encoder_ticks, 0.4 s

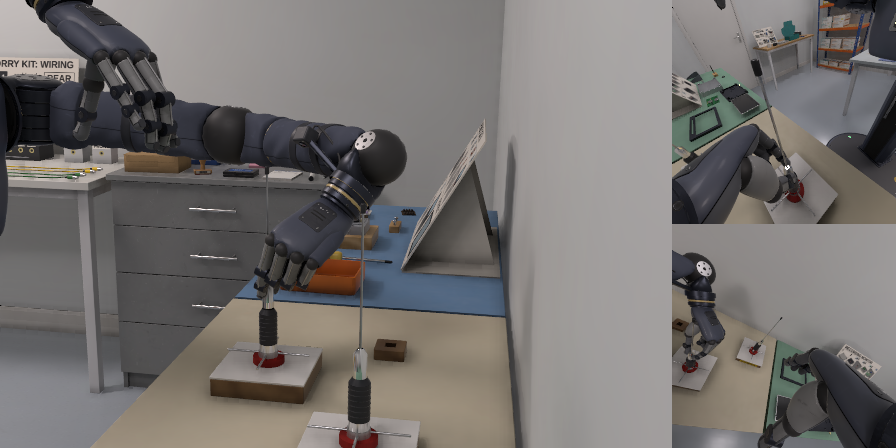R joints 112 28 -77 104 -101 98 -106, 509 -61 348, 0 0 -100, 100 0 0, 96, tips 15 -12 123, 21 106 124, 4 106 125, -13 107 122, -28 104 102. L joints 83 23 -80 46 125 -99 -59, 566 137 131, -45 3 -89, 8 100 -1, 2, tips 16 -34 124, 16 -58 125, 7 -45 63, -11 -43 56, -22 -42 51. Torso joints 679. Camera 1081 -710 450, -43 87 -23, 89 45 1
3326,2371,1168,3235,897,3169,839,96,15,-12,123,21,106,124,4,106,125,-13,107,122,-28,104,102,2997,2311,1133,2576,3471,921,1380,2,16,-34,124,16,-58,125,7,-45,63,-11,-43,56,-22,-42,51,679

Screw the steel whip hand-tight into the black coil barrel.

3326,2370,1168,3234,897,3168,839,96,15,-12,123,21,106,124,4,106,125,-13,107,122,-28,104,102,2990,2351,1141,2637,3467,979,1444,0,16,-36,124,16,-56,125,7,-45,63,-11,-43,55,-22,-42,51,679
